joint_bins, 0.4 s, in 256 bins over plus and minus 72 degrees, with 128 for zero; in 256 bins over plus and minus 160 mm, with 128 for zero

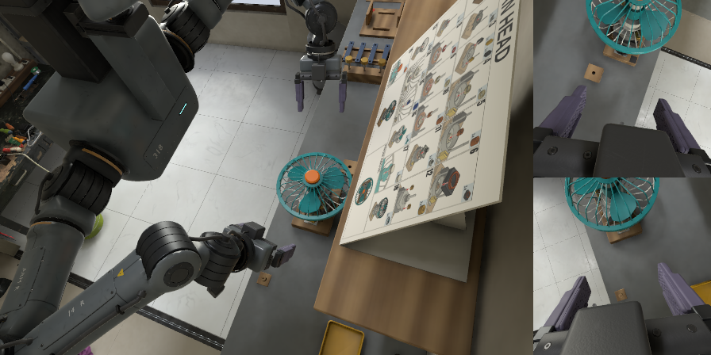R joints 115 66 -101 127 -63 24 80, 412 -185 217, 8 49 -87, 99 -17 0, 94. L joints 116 66 -102 126 -63 24 79, 414 191 214, 9 -49 -87, -98 -18 0, 94. Torso joints 456. Base. Camera 631 -364 907, -34 40 -85, 91 36 -20

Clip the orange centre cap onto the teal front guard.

done
